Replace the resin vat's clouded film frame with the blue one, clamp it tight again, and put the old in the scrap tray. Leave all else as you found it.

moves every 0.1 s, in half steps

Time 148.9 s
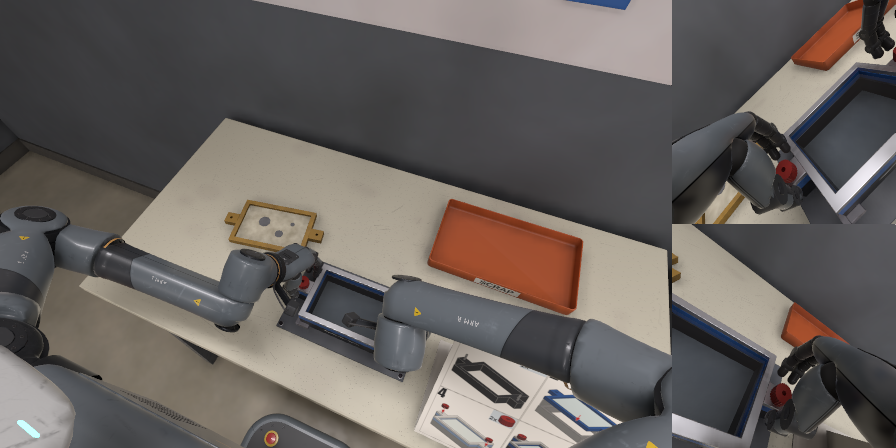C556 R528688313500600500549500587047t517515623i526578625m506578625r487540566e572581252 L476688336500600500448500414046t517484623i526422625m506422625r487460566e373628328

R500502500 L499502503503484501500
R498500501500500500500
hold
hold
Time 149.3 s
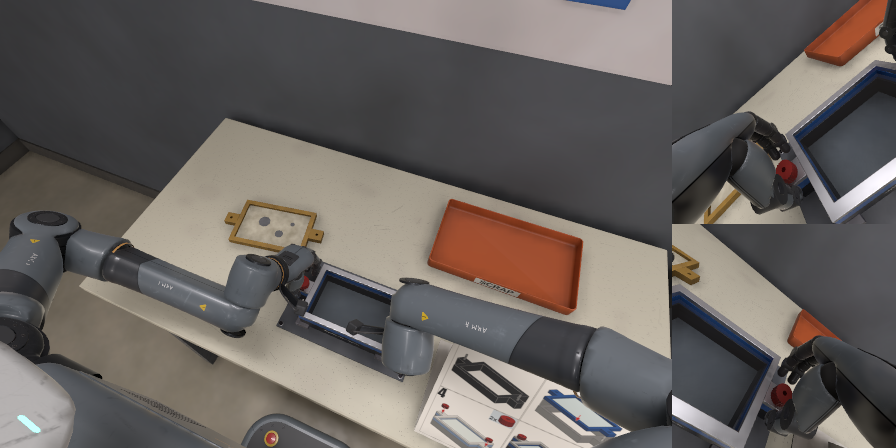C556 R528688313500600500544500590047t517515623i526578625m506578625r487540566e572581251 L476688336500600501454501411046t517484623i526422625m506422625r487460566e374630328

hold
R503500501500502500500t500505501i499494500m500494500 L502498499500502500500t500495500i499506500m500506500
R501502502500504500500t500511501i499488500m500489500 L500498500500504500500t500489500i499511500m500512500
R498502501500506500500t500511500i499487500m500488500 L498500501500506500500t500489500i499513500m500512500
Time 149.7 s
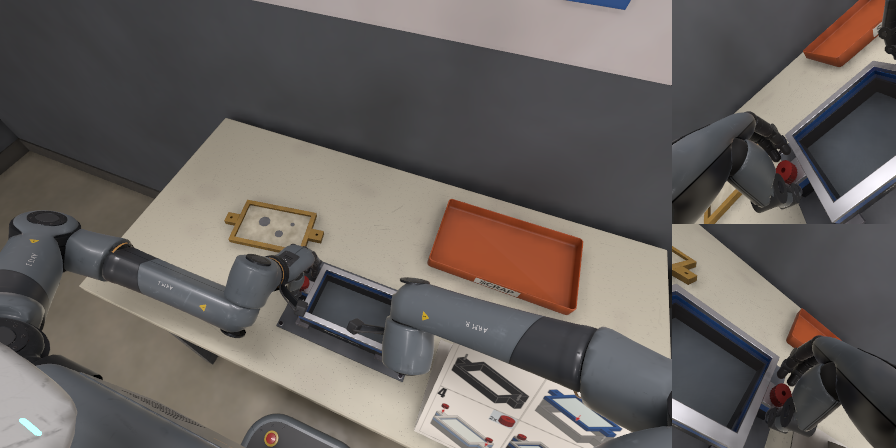C556 R529689313500600500545500589037t517520624i526573625m506573625r487540566e572581251 L476688336500600501453501412036t517480624i526428625m506427625r487460566e374630328

R498500501500516500500t500512500m500489500 L499500498500516500500t500489500m500511500
R501500502500554500500t500504500i499494500m500494500e489518541 L499500498500554500500t500498500i499506500m500506500
R501500502500594500500t500501499i500498499m500499499 L499500498500592500500i500502499m500501499
R499500503500608500500t501509497i500495498m500495497r500500499e471540574 L497500499498608501500t501491497i500505498m500503497r500500499e466408513
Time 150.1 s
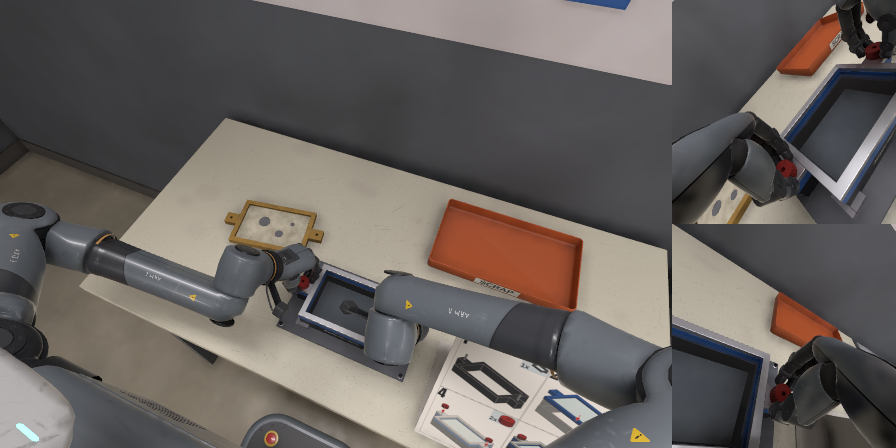C556 R529689313500600500576500565024t516525624i525563625m506567626r487540566e570585259 L476688336499600502424501436021t517474624i525437625m506436625r487460566e368622328

R499500503500606500500t503519494i499492497m500490495r500500497 L497502499497608499500t502482494i499508497m500507496r500500497
R500500500500590500500t504524493i499490497m500486494 L497500499499590498500t502479493i499510497m500510496
R503498501500570500500r500500497 L498498501499568498500r500500497
R501498502500558500500t509523493i499488496m500490496r500500497 L500498500498556501500t501480494i499512497m500510497r500500497
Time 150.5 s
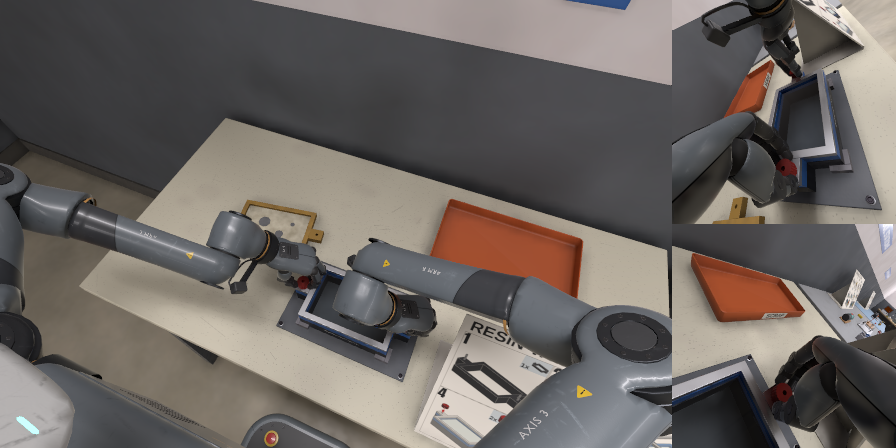C556 R529689313500600500600500505018t513528623i525563624m506563624r487540563e565593269 L475688335501600501400501497018t517471623i525437624m506437624r487460563e369604333

R502498503500554500500t506522493i499487496r500500497 L500500500498554501500r500500497
R501498502500554500500r500500497 L499500503500552500500m500510496r500500497e540454519
R501500502500556500500r500500497 L498500504501554502500e529496511
R501500502500556500500m500491497 L498500501501556502500t501479493i499511496r500499497
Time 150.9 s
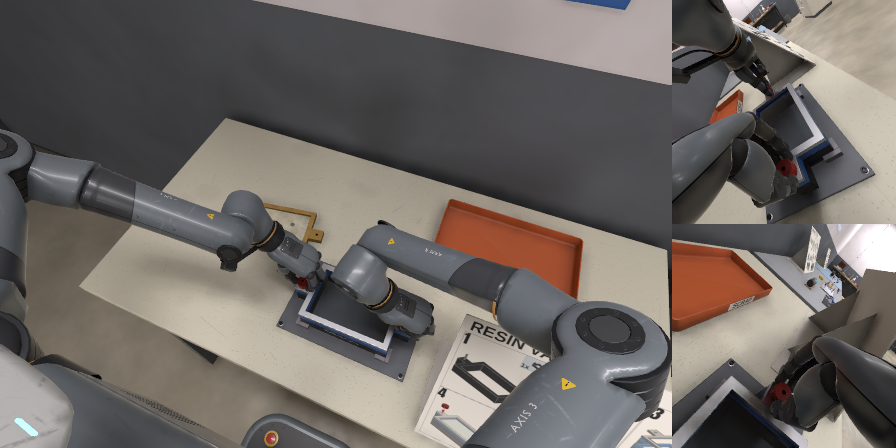C556 R530689313500600500593500464018t515528623i525562625m506562624r487540560e563598272 L475688336501600501407501536018t517472623i525438625m506437624r487460560e377595337

R501498502500556500500t504522493r500501498 L497500499498558501500e514550504
R501500502500568500500 L498500501498568501500
R502500499500590500500 L498500501501592502500r500499499
R502500499500608500500m500490496r500501499 L498500501501610502500
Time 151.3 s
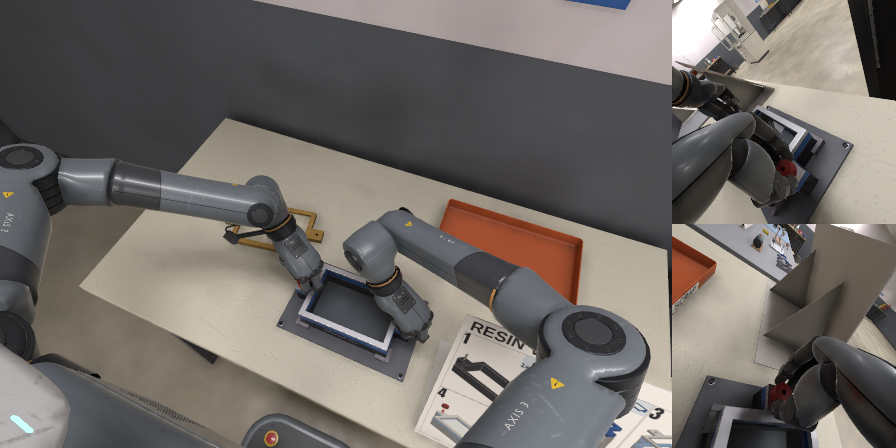C556 R530688313500600500562500422018t514528623i525563625m506563624r487541558e562604272 L474688336502600500439501579017t516471623i525438624m506436624r487459557e384605339

R502500499500616500500 L501500502499616503500
R501500497501616502500 L501500502501618502500e601514512
R501500497501616502500 L501500502500618500500
R501500497501606502500 L502500499501608502500e588492501
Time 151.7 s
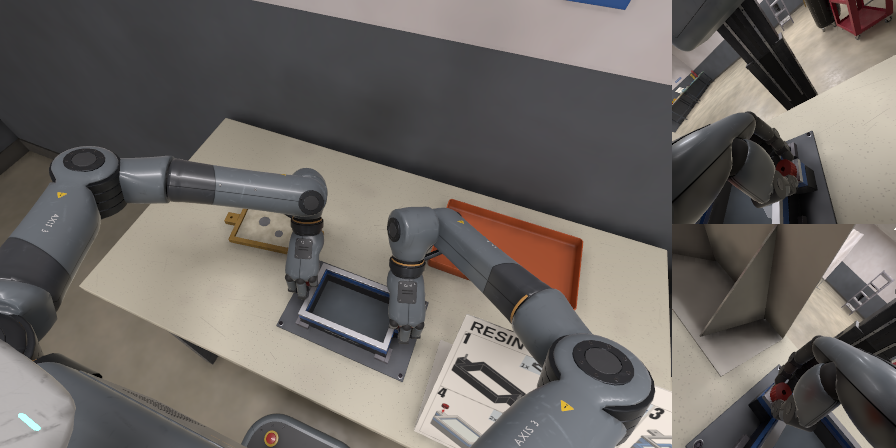C556 R530689313500600500480500402018t514528623i525562625m506563624r487542557e565611266 L474688337502600498521501598017t516472623i525438624m506437624r487458557e404609342

R501500497500588500500 L502500499503588501500
R499500498500562500500 L500500500503562501500e545488498
R499500498503528501500 L500500500501530502500
R500500500503508501500t504519494i499488496m500492497r500501499
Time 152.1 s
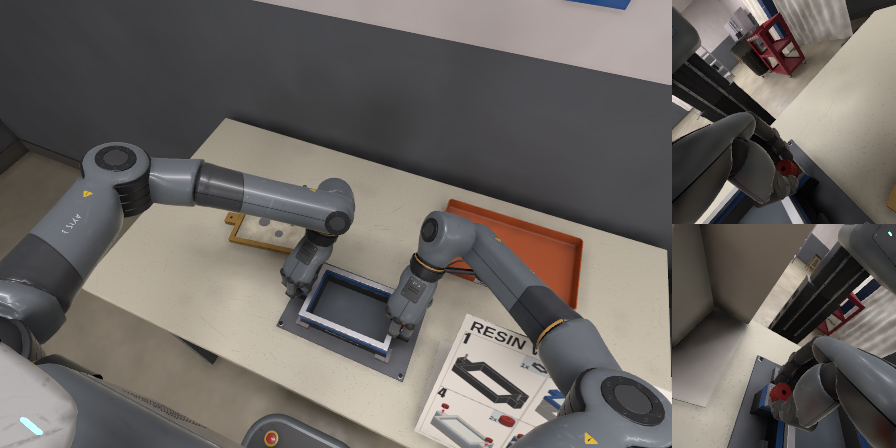C556 R530689312500600500438500422018t514528623i525562625m506562624r487542557e569613258 L474688337500600498563502577017t516472623i525438624m506437624r487458557e414607341

Rt504517495i499489496m500493497
Rt503515496i499490497m500494498
hold
hold
L498500501
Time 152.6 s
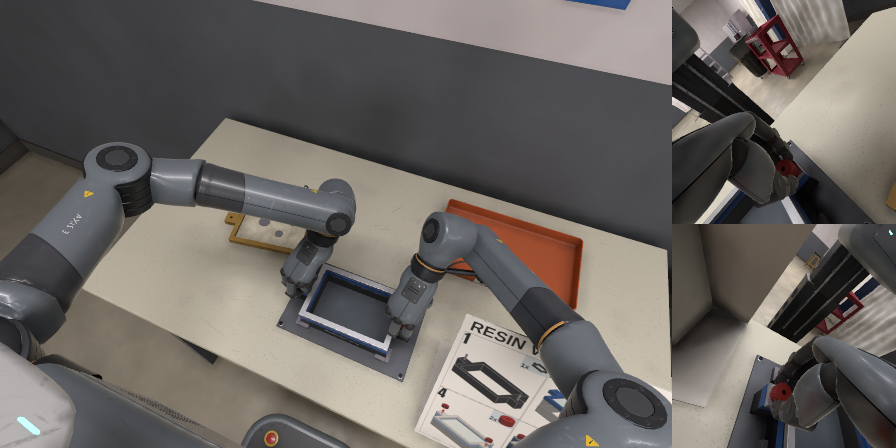C556 R530689312500600500437500422018t515528623i525563625m506563624r486543556e569613258 L474688337500600498564501577017t516472623i525438624m506437624r487458557e414607341

hold
hold
R500498500500498500500t502508498i500494498m500497498 L498498501t501488497i500506498m500506498r500499500
R500496500500496500500t500501500i500499500m500499500 L498496501502496499500t500499500i500501500m500501500r500499500
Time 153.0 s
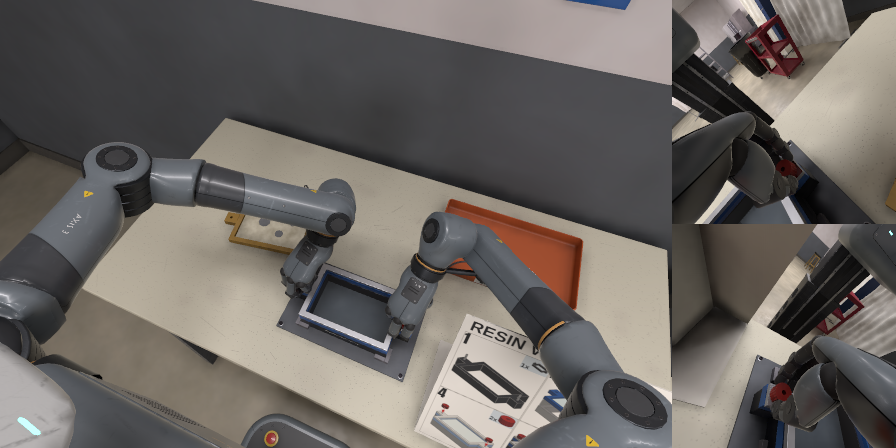C556 R530689312500600500438500422019t515528623i525563625m506563624r486543556e569613258 L474688337500600498563501577018t516472623i525438624m506437624r487458557e414607341

R500496500500494500500t500499500i500501500m500501500 L500496500502492499500t500501500i500499500m500499500r500501500
R500494500500484500500t500499500i500501500m500501500 L500496500500484500500t500501500i500498500m500499500r500501500
R500496500500446500500t500498500i500502500m500502500 L500496500500446500500t500501500i500498500m500498500
R501498502500406500500t500498500i500503500m500503500e475480553 L500498500500406500500t500502500i500498500m500498500e437498503
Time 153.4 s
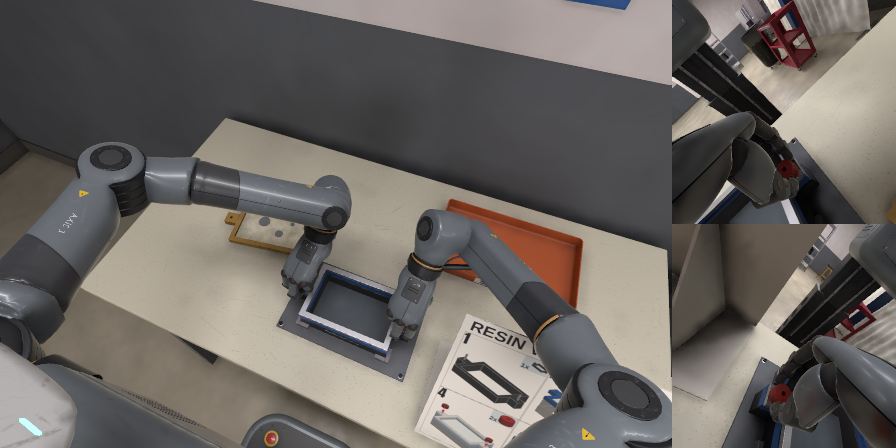C556 R531688312499600500455500411023t514525623i525565625m506565625r486543556e568613261 L474687337500600499547501588023t516474623i525435625m506434625r487458557e410607342

R499498503499388498500t501492500i501509500m500509500r500499503 L497500499500388500500t501508500i501490500m500492500r500501503
R498498504501384497500t502489500i501512500m500513500r500499505 L497500499500386500500t501511500i501485499m500488499r500501505e408490497
R498500501502382499500t502492500m500510500r500499505 L498500497499384498500t501508500i501487500m500490500r500501505
R499500498500386500500r500499505 L501498497499384498500i500495500m500495500r500501506e404472485
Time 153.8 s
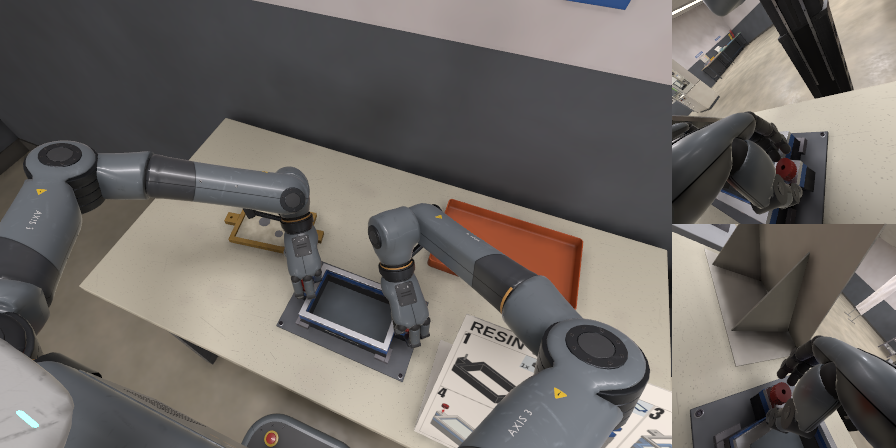C556 R530688314499600501537501407044t516516623i526576625m506577625r487542560e563607271 L474688337500600500465500594044t517483623i526422624m506423624r487460561e391605341

R499500498499392498500r500499505 L501498497501390497500r500500505
R498498501499398498500r500499505 L501498497502398499500e435456482
R498498501499414498500 L501500497501414497500i500501500e457452485
R500500500500434500500 L502498499500432496500
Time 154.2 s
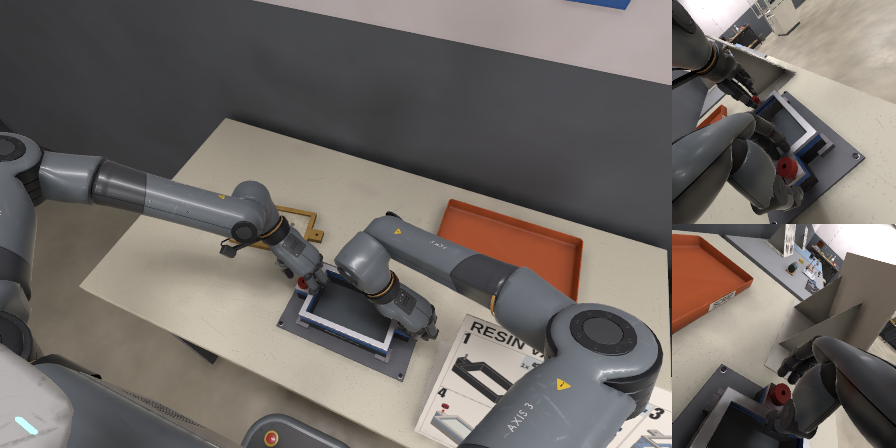C556 R530688314500600500591500458047t516515623i526578625m506578625r487541566e563599272 L474688336500600501410499544046t517485623i526422625m506422625r487460566e378596337

R500500500500444500500 L502500496499442498500
R500500500500446500500 L503500494499446498500e463532484
R497500499500442500500 L502500495501442497500
R496498500502432499500 L499500498502432499500
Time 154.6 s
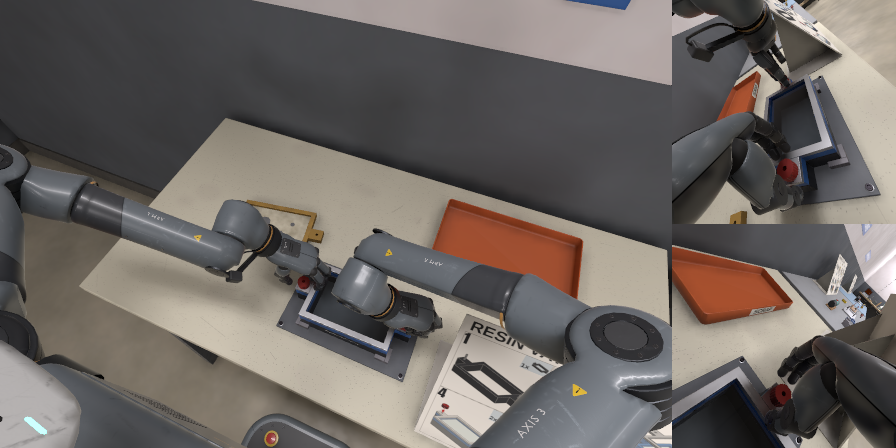C556 R530688314500600500600500500047t516515623i526578625m506578625r487541567e565595269 L475687336500600500400500502046t517485623i526422625m506422625r487460566e370601334

R497498499502424499500e517462470 L502500499502424499500
R499500498500414500500 L503500498502412499500
R501502497498398501500 L504502500502396499500
R501502497501400502500 L504502502502398499500
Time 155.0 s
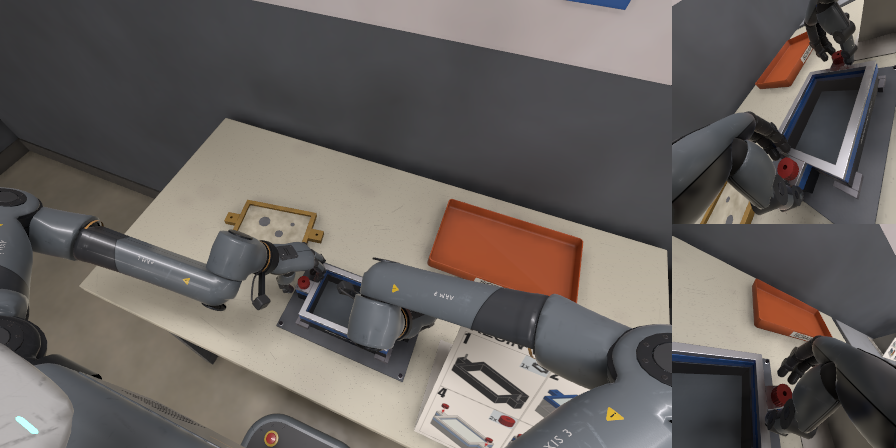C556 R529688313500600499579500562047t517515623i526578625m506578625r487541567e569586260 L475688336500600500420500440046t517485623i526422625m506422625r487460566e367619329

R501502497501416502500e520466438 L503502501504412500500e544570496
R499502498500444500500 L500502500503442501500
R500502500500474500500 L500502500503474501500
hold
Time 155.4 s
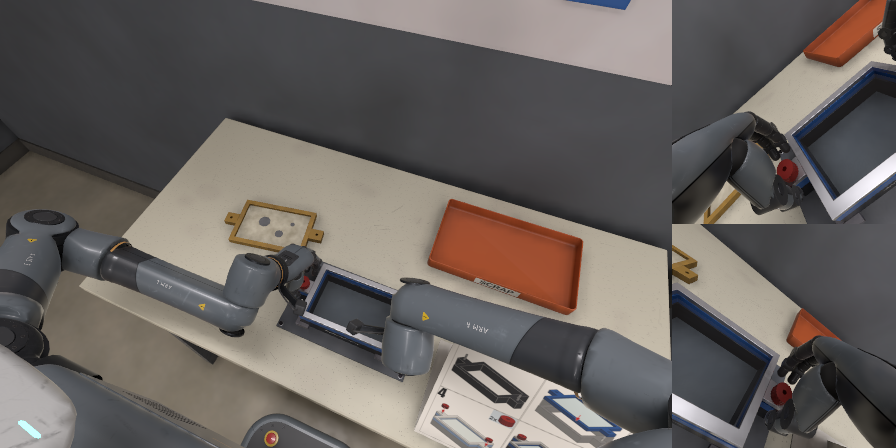C556 R529689312501600500544500590047t517515623i526578625m506578625r487541567e572581251 L476688336500600501454501411046t517485623i526422625m506422625r487460566e374629328

L500500500500500500500
R500498500
hold
hold
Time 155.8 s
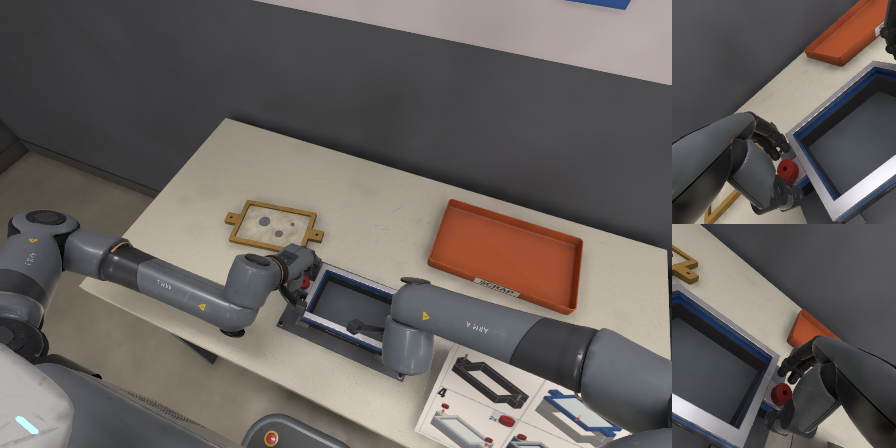C556 R529688313500600500544500590047t517515623i526578625m506578625r487541567e572581251 L476688336500600501454501411046t517485623i526422625m506422625r487460566e374629328

hold
Re490484515
Re480466530
Re473458538
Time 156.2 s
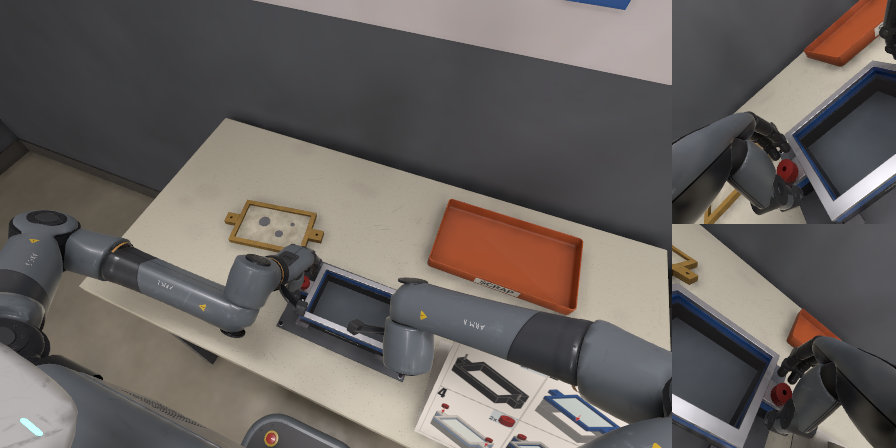C556 R529688313500600500544500590047t517515623i526578625m506578625r487541567e570578254 L476688336500600501454501411046t517485623i526422625m506422625r487460566e374630328

R498500501e472460539
Re473466534
R500500500e481478522
hold
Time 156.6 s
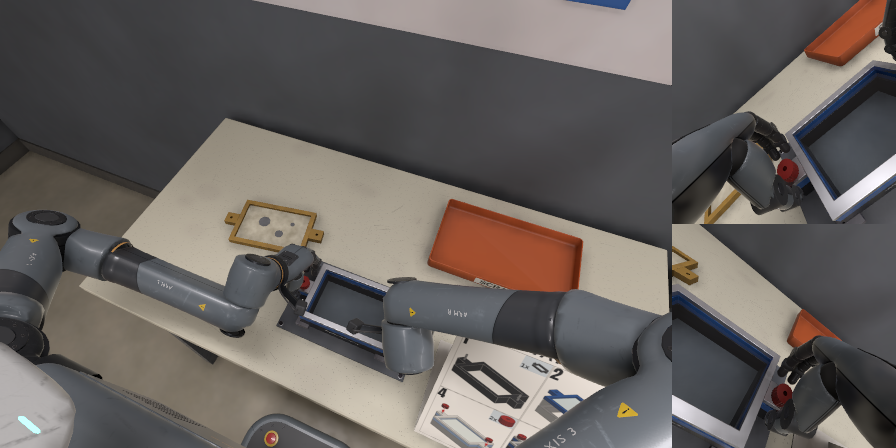C556 R529688313500600500544500590047t517515623i526578625m506578625r487541567e565571260 L476688336500600501454501411046t517485623i526422625m506422625r487460566e374630328

hold
Rt500501500i500498500m500499500
Rt500506500i499493500m500493500 Lt500494500i499506500m500506500
R500500500500504500500t500512500i499488499m500488499 L500500500500504500500t500488500i499511500m500512500
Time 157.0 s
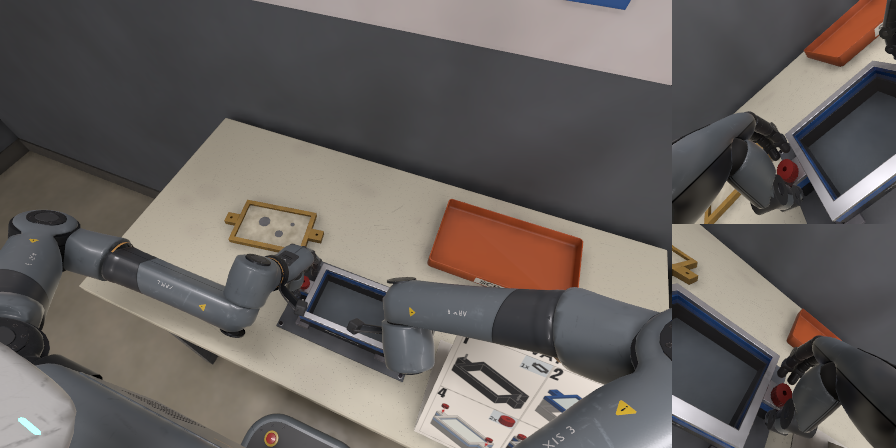C556 R529688313500600500544500590043t517516623i526575625m506576625r487541567e565571261 L476688336500600501454501411044t517484623i526423625m506423625r487460566e374630328

R500500500500508500500t500512500i499487499m500487499 L500500500500508500500t500488500i499512500m500512500
R500500500500516500500t500511500i499494500m500490500 L500500500500516500500t500490500i499511500m500511500
R501500502500554500500t500503500i500496500m500496500 L500502500500554500500t500498500i500505500m500505500
R501500502500592500500i500499499m500499499 L497502499500592500500i500501500m500500499
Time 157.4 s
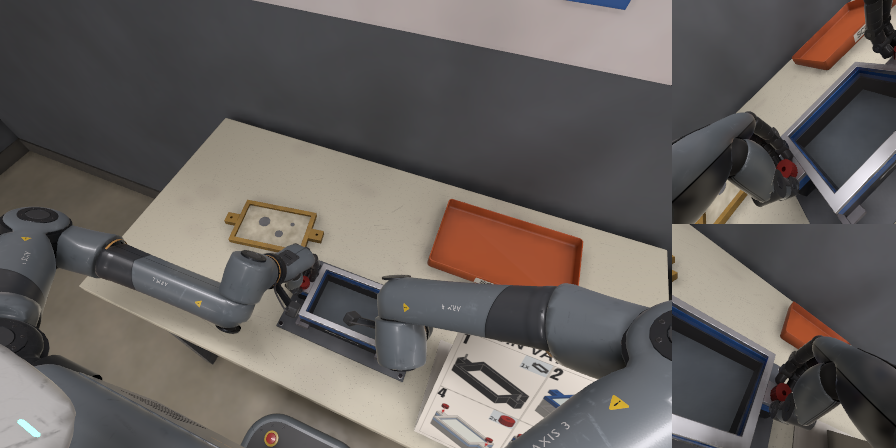C556 R529688313500600500562500579021t516527624i525565625m506564625r487541567e564573264 L476688336500600501437501422021t517474624i525436625m506437625r487460566e371626328

R501500502500606500500t502511497i500495499m500496498r500500498e475542558 L497502499498608501500t501491497i500503498m500503498r500500499e468410513
R501500502500606500500t503520493i499492497m500492496r500500497 L497502499498608501500t501483494i499508497m500507496r500500497
R501500502500588500500t503521493i499490497m500490496 L499502498499588498500t501479493i499511496m500510496
R503500501500570500500t503522493i499489497m500488496r500500497 L500500500499568498500t501481494r500500497
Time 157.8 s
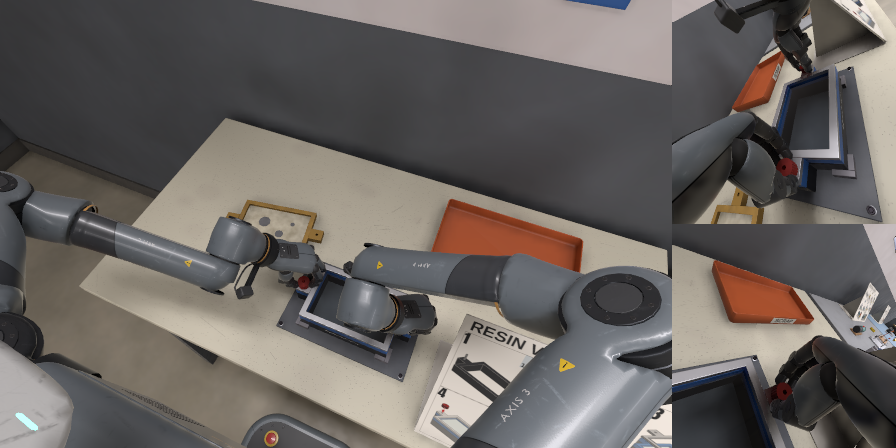C556 R529689313500600500599500516018t516529623i525563624m506564624r487541564e560582274 L475688336500600501401501486018t517471623i525436624m506437623r487460564e368607332

R503498501500558500500i499489497m500488496r500500497 L500500500498558501500t501480494i499511497m500510497r500500497
R503500501500556500500 L501500502498554501500t502480494
R503500501500556500500t504522493r500500497 L499500503500554500500r500500497e542460518
R502500499500556500500 L499500503501556502500e527502512
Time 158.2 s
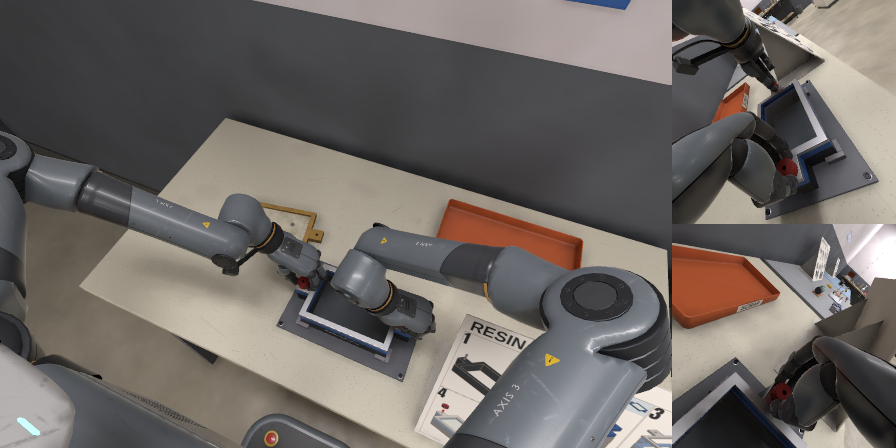C556 R530688314500600500596500473018t516529623i525563624m506563624r487541561e558587276 L475688336501600501404501528018t517471623i525437624m506438624r487460561e376595337

R502500499500556500500 L500500500501558502500r500499497e517538506
R503500501500558500500r500501498 L500502500498560501500e516554505
R502500499500572500500 L498502501498574501500
R502500499500594500500 L498502501499596503500m500510496r500499499
